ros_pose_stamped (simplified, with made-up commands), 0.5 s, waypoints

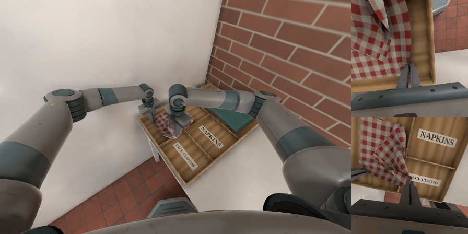R 498 -59 938, 0 0 -100, -82 -57 0, 2. L 689 83 820, 2 -3 -100, -50 87 -4, 6. Base. Head -7 51. Camera 132 -9 1522, 63 -7 -78, -11 -99 0
right_pose: {position: {x: 0.4982, y: -0.0593, z: 0.9376}, orientation: {x: 0.886, y: -0.464, z: -0.003, w: 0.000}}
right_gripper: {position: 0.0024}
left_pose: {position: {x: 0.6887, y: 0.0831, z: 0.8205}, orientation: {x: -0.257, y: 0.966, z: -0.018, w: 0.003}}
left_gripper: {position: 0.0064}
base: {forward: 0.0000, left: 0.0000, turn_left: 0.000}
head: {pan: -0.114, tilt: 0.884}

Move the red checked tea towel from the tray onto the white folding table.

right_pose: {position: {x: 0.4983, y: -0.0593, z: 0.9377}, orientation: {x: 0.885, y: -0.465, z: -0.003, w: 0.000}}
right_gripper: {position: 0.0000}
left_pose: {position: {x: 0.6893, y: 0.0806, z: 0.8195}, orientation: {x: -0.257, y: 0.966, z: -0.019, w: 0.006}}
left_gripper: {position: 0.0031}
